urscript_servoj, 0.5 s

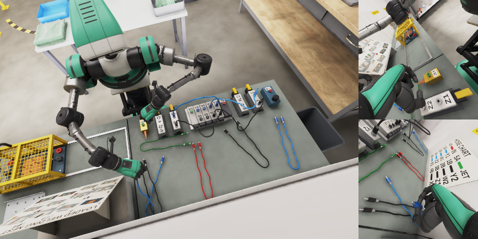R joints 96 14 -69 55 88 -67 -46, 682 1 158, 26 -6 -96, 22 98 0, 1, tips 18 35 106, 19 57 107, 7 44 63, -10 42 56, -22 42 51. L joints 81 65 -60 126 106 -70 -25, 392 111 142, 0 0 -100, -12 99 0, 12, tips 17 -28 107, 17 -66 108, 7 -43 74, -10 -40 66, -21 -39 60. Torso joints 197. Base. Camera 888 234 992, -46 3 -89, 25 96 -9
servoj([1.6788, 0.2522, -1.1983, 0.9611, 1.5413, -1.1656, -0.8015]) # right
rq_move(254) # right
set_thumb([0.018, 0.035, 0.106]) # right
set_index([0.019, 0.057, 0.107]) # right
set_middle([0.007, 0.044, 0.063]) # right
set_ring([-0.010, 0.042, 0.056]) # right
set_little([-0.022, 0.042, 0.051]) # right
servoj([1.4114, 1.1323, -1.0499, 2.2011, 1.8421, -1.2278, -0.4337]) # left
rq_move(224) # left
set_thumb([0.017, -0.028, 0.107]) # left
set_index([0.017, -0.066, 0.108]) # left
set_middle([0.007, -0.043, 0.074]) # left
set_ring([-0.010, -0.040, 0.066]) # left
set_little([-0.021, -0.039, 0.060]) # left
set_torso([0.197])
set_base([0.000, 0.000, 0.0000])

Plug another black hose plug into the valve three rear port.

servoj([1.6771, 0.2546, -1.1935, 0.9579, 1.5467, -1.1666, -0.8144]) # right
rq_move(255) # right
set_thumb([0.020, 0.050, 0.096]) # right
set_index([0.022, 0.044, 0.100]) # right
set_ring([-0.010, 0.042, 0.057]) # right
servoj([1.4122, 1.0748, -1.0675, 2.1351, 1.8221, -1.2413, -0.4336]) # left
rq_move(208) # left
set_thumb([0.017, -0.022, 0.107]) # left
set_index([0.017, -0.072, 0.108]) # left
set_middle([0.007, -0.044, 0.074]) # left
set_ring([-0.010, -0.041, 0.065]) # left
